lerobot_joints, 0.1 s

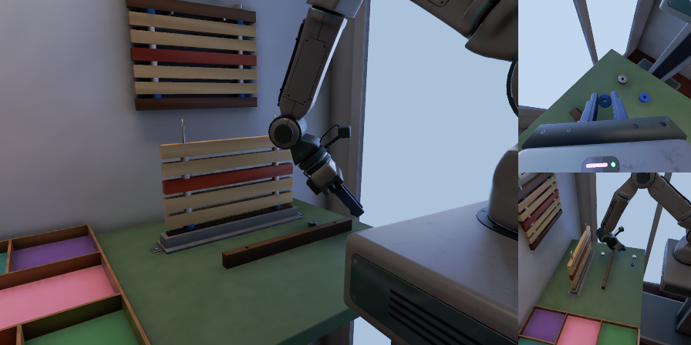R joints -1 48 9 112 -39 62 -11, 428 -45 81, -41 -52 -75, -79 62 0, 23. Torso joints 581. Base. Camera -103 461 315, 87 -45 -21, -46 -89 -1
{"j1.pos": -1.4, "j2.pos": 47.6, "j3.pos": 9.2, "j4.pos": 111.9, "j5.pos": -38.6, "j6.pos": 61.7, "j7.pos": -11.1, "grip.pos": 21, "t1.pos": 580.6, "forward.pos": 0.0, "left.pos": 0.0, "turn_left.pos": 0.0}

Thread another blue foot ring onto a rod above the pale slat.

{"j1.pos": -1.7, "j2.pos": 43.5, "j3.pos": 11.4, "j4.pos": 110.2, "j5.pos": -42.0, "j6.pos": 66.4, "j7.pos": -17.3, "grip.pos": 17, "t1.pos": 579.9, "forward.pos": 0.0, "left.pos": 0.0, "turn_left.pos": 0.0}
